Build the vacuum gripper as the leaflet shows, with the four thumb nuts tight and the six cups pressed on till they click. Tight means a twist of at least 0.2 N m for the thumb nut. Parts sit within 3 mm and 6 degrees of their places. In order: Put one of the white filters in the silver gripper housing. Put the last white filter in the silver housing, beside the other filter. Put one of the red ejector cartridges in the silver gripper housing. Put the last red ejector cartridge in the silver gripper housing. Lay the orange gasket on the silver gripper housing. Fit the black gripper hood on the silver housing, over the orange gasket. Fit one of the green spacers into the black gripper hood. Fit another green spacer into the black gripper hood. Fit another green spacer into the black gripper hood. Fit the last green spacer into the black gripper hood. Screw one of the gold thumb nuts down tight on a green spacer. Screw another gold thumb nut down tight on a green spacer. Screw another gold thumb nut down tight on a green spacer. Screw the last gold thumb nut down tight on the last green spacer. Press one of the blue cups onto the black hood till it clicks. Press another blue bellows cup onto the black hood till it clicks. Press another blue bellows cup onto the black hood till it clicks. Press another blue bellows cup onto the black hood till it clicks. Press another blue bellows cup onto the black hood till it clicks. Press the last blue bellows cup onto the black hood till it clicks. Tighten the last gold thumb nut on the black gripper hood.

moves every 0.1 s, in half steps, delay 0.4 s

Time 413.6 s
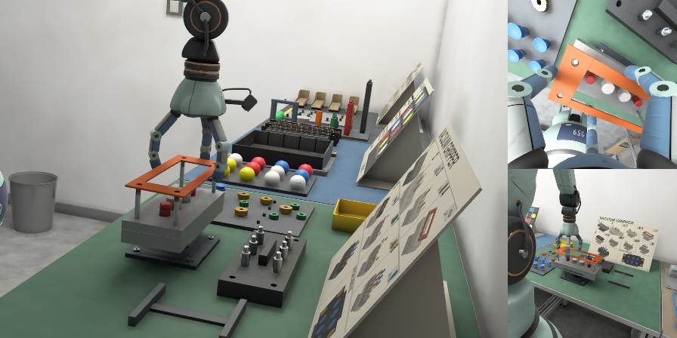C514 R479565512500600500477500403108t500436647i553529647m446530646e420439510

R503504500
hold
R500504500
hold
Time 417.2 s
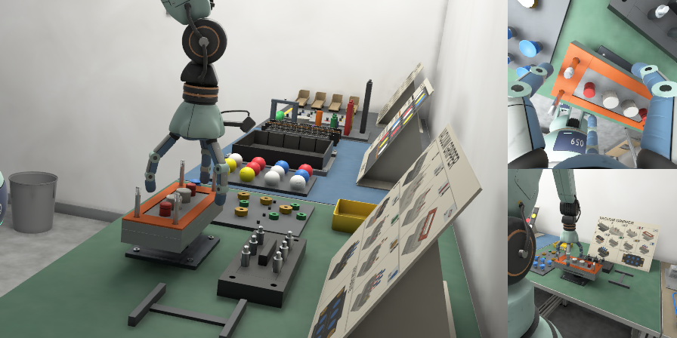C514 R480573512500600500477500403125t500430647i561535647m439535646e426443510

R594514465
R587526467
R578536472
R561546476
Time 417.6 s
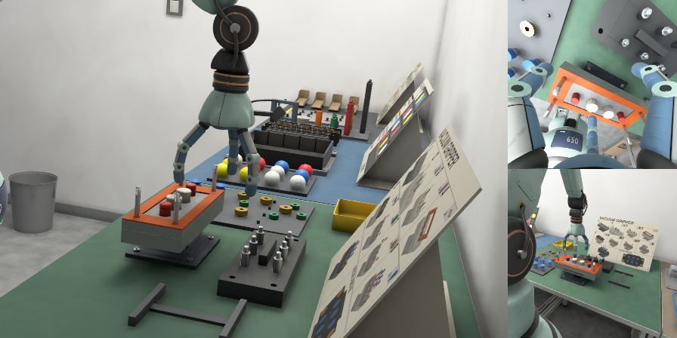C514 R494567507499600500477500403125t500430647i561535647m439535646e429445508

R540550485
R522546493
R510538498
R503530500
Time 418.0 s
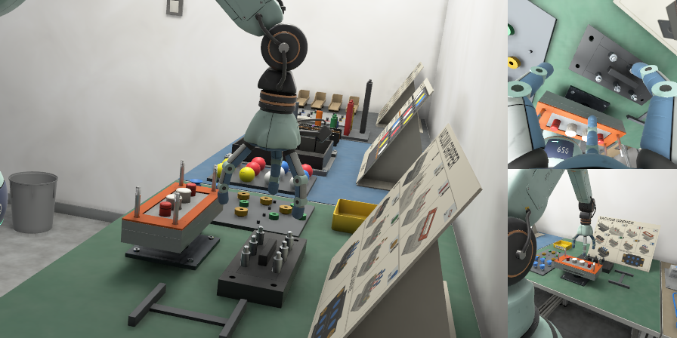C514 R513574500499600500478500402125t500430647i561535647m439535646e442458505

R498522499
R498512499
R500506500
hold
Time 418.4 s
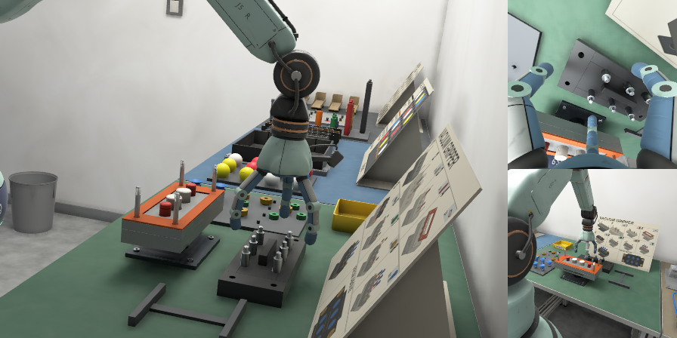C514 R517583498499600500478500402125t500430647i561535647m439535646e449467504

hold
hold
R500512500
R501526498
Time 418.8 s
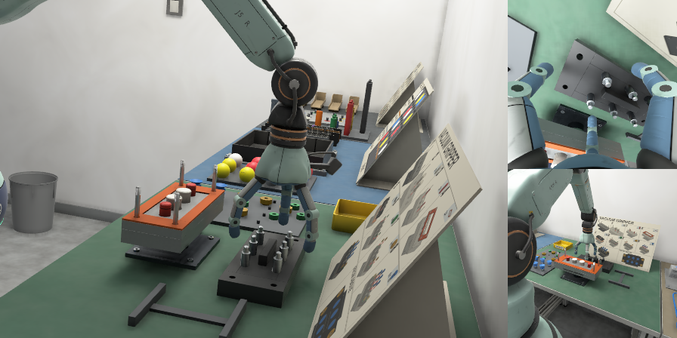C514 R517586498500600500478500402125t500430647i561535647m439535646e450469504

R501532498
R500528500t500506500i496497500m505497500
R499522502
R500516500i495497500m505497500
Ri495498500m505497500
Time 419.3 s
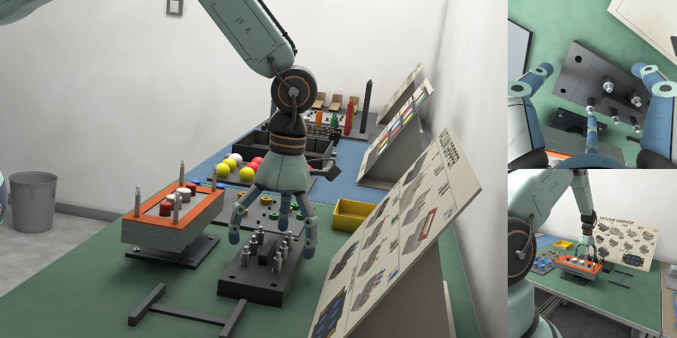C514 R517589498500600500478500402125t500430647i561535647m439535646e451470503

R500502500t500501500i495498500m506497500
Rt500501500i495497500m502499500
Rt500503500i499500500
Rt500504500
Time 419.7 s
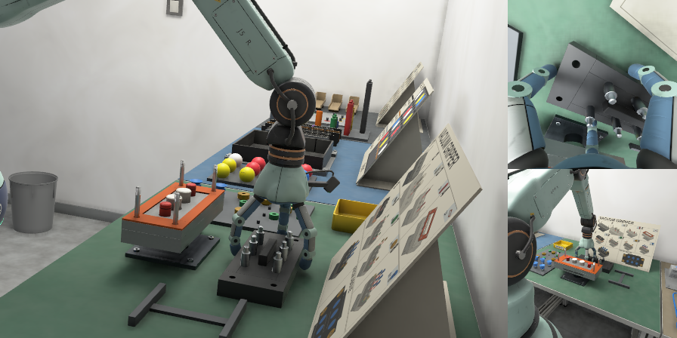C514 R517593498500600500478500402115t500435647i557533646m443533646e453473503

Rt500504500
Rt500505500i489494501m511494501
Rt500519500i472484498m528484498
Rt500532497i457475491m543476491
Rt500535496i454474489m546475489
R500498500t500534495i455476489
R500490500
R500480500
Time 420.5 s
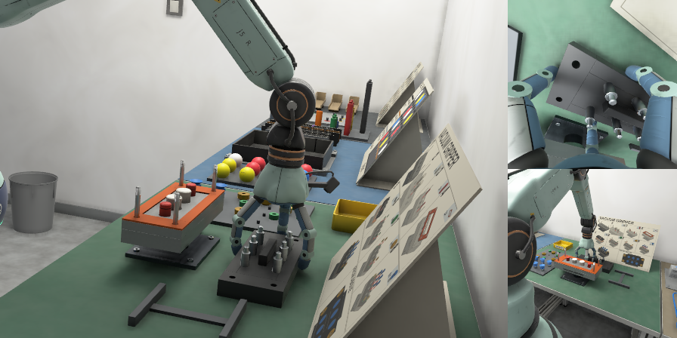C514 R517594498500600500478500402106t500439647i553530647m447530646e453473503

R497464500
R493450502
R489434504
R483422507
R471418512
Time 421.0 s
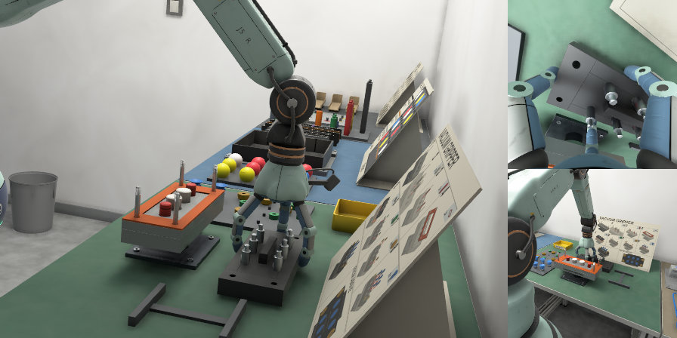C514 R517592498500600501478501402104t500440647i553529647m447529646e452472503

R459418517
R449422522
R442430524
R434438527
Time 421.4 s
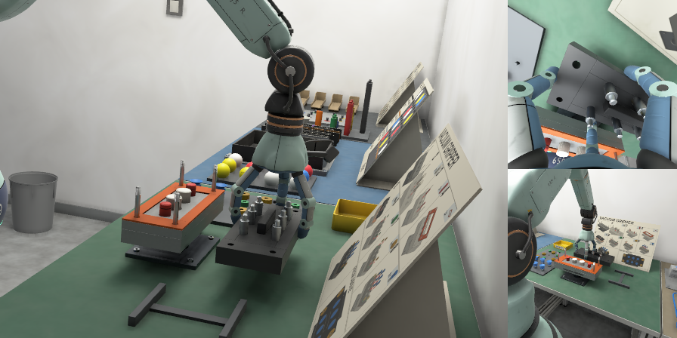C514 R516581499500600501478501402104t500441647i553529647m447529646e446463504

R427448529
R425462530i454477489m546477489
R428472527
R436486524
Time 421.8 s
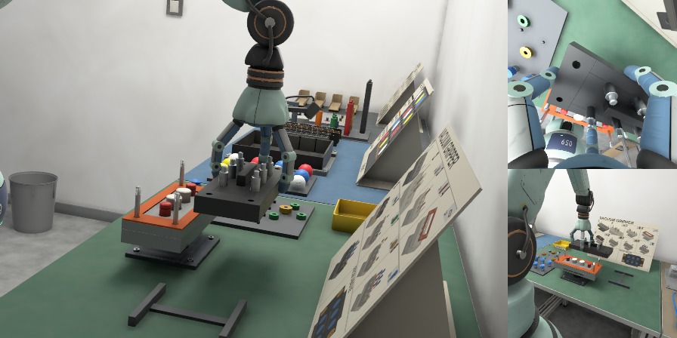C514 R506564503501600501478501402104t500441647i553529647m447529646e433449507

R446498522
R463510515
R478516510
R489520504
